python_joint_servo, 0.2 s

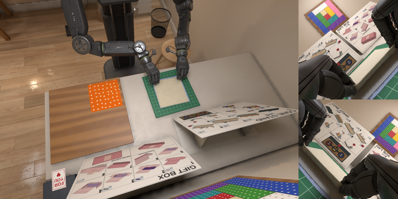R joints 37 9 -79 93 -30 -65 78, 512 112 883, 54 15 -83, 80 22 56, 0, tips 14 33 106, 19 41 105, 2 38 105, -10 38 102, -23 39 92. L joints -7 41 -15 113 10 -23 29, 512 239 885, 54 -14 -83, -80 21 -56, 0, tips 12 -33 105, 16 -41 105, 3 -43 107, -11 -39 102, -23 -40 92. Torso joints 769. Base. Camera 911 -91 1633, -37 16 -91, 26 96 6
right.servo_j([0.645, 0.153, -1.372, 1.620, -0.527, -1.127, 1.365])
right.gripper.move(0.000)
right.move_thumb(0.014, 0.033, 0.106)
right.move_index(0.019, 0.041, 0.105)
right.move_middle(0.002, 0.038, 0.105)
right.move_ring(-0.010, 0.038, 0.102)
right.move_little(-0.023, 0.039, 0.092)
left.servo_j([-0.116, 0.719, -0.262, 1.969, 0.171, -0.405, 0.505])
left.gripper.move(0.000)
left.move_thumb(0.012, -0.033, 0.105)
left.move_index(0.016, -0.041, 0.105)
left.move_middle(0.003, -0.043, 0.107)
left.move_ring(-0.011, -0.039, 0.102)
left.move_little(-0.023, -0.040, 0.092)
torso.move(0.769)
base.move(0.000, 0.000, 0.000)

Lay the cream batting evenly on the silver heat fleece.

right.servo_j([0.645, 0.154, -1.372, 1.623, -0.527, -1.129, 1.364])
right.move_thumb(0.014, 0.051, 0.099)
right.move_index(0.016, 0.033, 0.102)
right.move_middle(0.004, 0.034, 0.103)
left.servo_j([-0.122, 0.721, -0.259, 1.973, 0.170, -0.405, 0.505])
left.move_thumb(0.014, -0.051, 0.099)
left.move_index(0.017, -0.032, 0.102)
left.move_middle(0.004, -0.037, 0.103)
left.move_ring(-0.011, -0.038, 0.102)
left.move_little(-0.023, -0.041, 0.092)
